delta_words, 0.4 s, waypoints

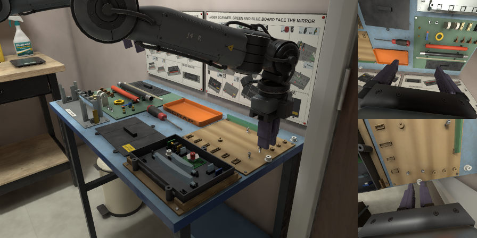R 205 329 576, 0 100 0, 78 0 62, 17. L -163 149 957, 16 98 10, -53 0 85, 94. Base. Camera 385, -1 41 91, 100 3 0

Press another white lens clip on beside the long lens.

R right 8 down 3 near 1 tipaway 0 L left 1 tipaway 0
